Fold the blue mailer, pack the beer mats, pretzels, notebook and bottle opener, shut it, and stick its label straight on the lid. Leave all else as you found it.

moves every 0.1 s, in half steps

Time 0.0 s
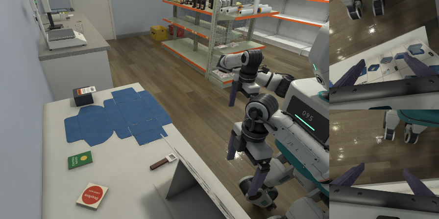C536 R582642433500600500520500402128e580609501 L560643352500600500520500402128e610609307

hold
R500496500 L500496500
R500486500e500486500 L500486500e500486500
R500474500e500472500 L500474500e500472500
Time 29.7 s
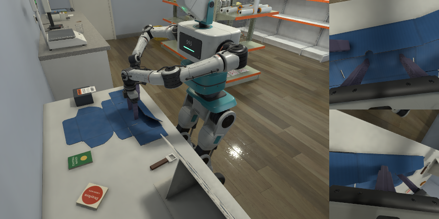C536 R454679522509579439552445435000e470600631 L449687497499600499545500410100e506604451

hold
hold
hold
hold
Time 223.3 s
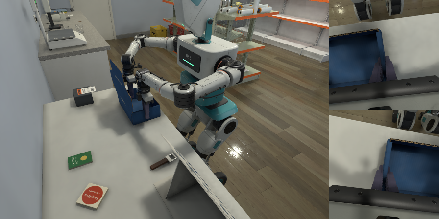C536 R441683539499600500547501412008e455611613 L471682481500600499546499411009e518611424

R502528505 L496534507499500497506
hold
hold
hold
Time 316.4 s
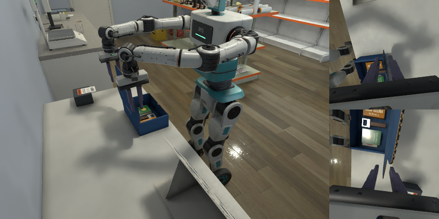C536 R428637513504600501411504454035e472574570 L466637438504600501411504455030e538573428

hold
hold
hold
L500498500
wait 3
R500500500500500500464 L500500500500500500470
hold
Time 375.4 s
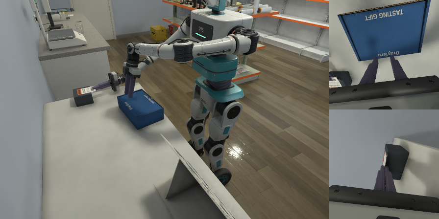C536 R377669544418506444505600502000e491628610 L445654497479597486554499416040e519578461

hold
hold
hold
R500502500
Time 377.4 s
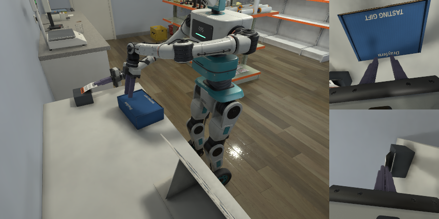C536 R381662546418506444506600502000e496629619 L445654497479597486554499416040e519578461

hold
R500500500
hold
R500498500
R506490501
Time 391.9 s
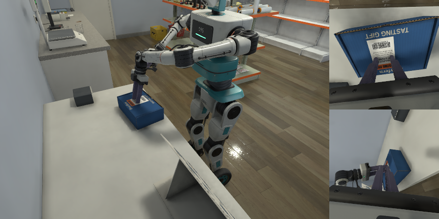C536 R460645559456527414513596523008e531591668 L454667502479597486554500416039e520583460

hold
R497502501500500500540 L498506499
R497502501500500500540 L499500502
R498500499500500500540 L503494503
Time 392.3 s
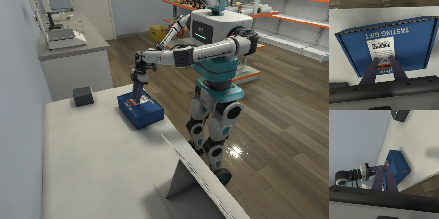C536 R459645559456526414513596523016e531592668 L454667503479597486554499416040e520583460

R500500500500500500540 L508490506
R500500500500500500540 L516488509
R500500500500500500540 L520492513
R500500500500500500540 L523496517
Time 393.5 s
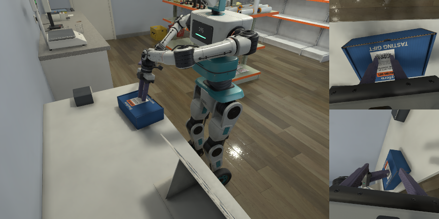C536 R459645559456526414513596523100e531592668 L462667508478597486554500416039e520583459

L502512501500500500500
hold
L501514503
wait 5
L503508503
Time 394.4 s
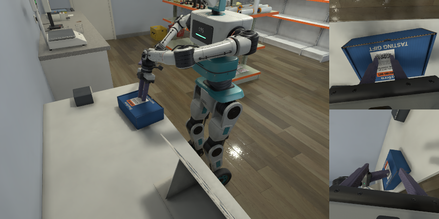C536 R459645559456526414513596523100e531592668 L462667508478596485554500416039e520583459

L504502502
L504492502e501488498
L504480502
L504464502
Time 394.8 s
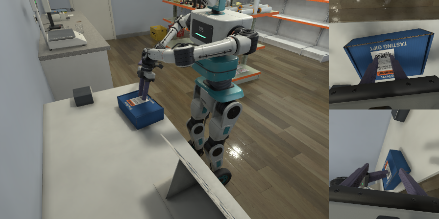C536 R459645559456526414513596523100e531591668 L463664508478597486554500416040e520581458

L506460502
R500500500 L504474502
hold
hold
hold
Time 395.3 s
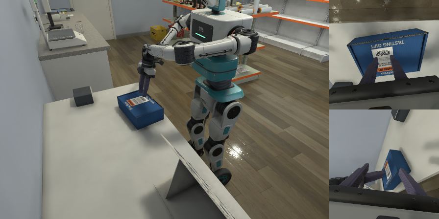C536 R459645559456526414513596523100e531591668 L464659508478597486554500416040e520579457

L509488493500500500540
L522476485500500500540
L529462478500500500540
L537454470500500500540
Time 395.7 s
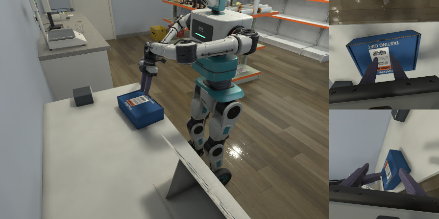C536 R459645559456526414513596523100e531591668 L468654505478597486554500416041e522576452

L546456463501500498540e524466449
L553462458501500498537e530468445
L556470452e535476443
L559474449
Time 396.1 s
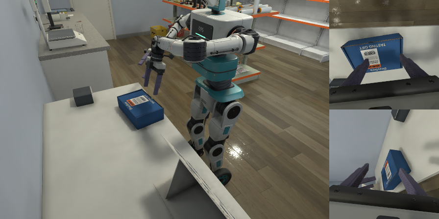C536 R459645559456526414513596523100e531591668 L479645496478597486554501416100e529569440

L559474449
L557474448
L558476447
L561478446
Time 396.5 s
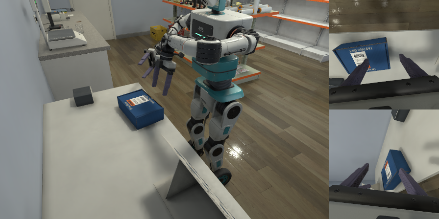C536 R459645559456526414513596523100e531591668 L492639485478597487554501416100e540566427

L561480446e560484452
L557484444
L553488447
L550492450
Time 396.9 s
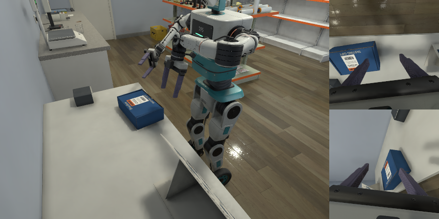C536 R459645559456526414513596523100e531591668 L505636472478597487554501416100e556564416

L542498457
L533502469
L520502485
L506500496
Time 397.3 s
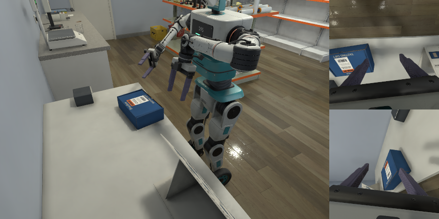C536 R459645559456526414513596523100e531591668 L512635465478597487554501416100e566565411

hold
hold
hold
hold
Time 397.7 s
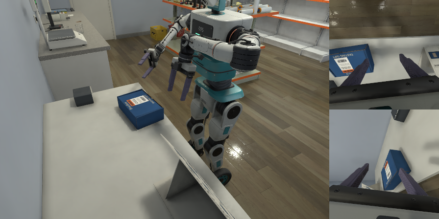C536 R459645559456526414513596523100e531591668 L512635465478597486554500416100e566565411

hold
hold
hold
hold
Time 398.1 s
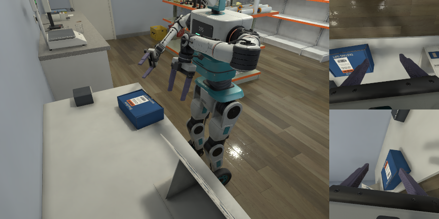C536 R459645559456526414513596523100e531591668 L512635465478597486554500416100e566565411

hold
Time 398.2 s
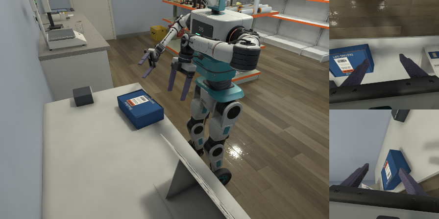C536 R459645559456526414513596523100e531591668 L512635465478597486554500416100e566565411

hold
hold
hold
hold
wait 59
done
